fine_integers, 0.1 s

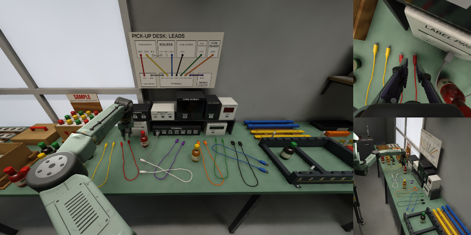R 812 319 71, 13 21 -97, 45 -88 -13, 20. Base. Head 0 33. Camera 245 0 580, 84 0 -54, 0 -100 0
81243,31950,7073,-28769,-6719,-2573,2007,0,0,0,8,5751

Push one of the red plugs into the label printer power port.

81402,31783,4989,-28779,-6703,-2574,2007,-6,0,1,2,5754
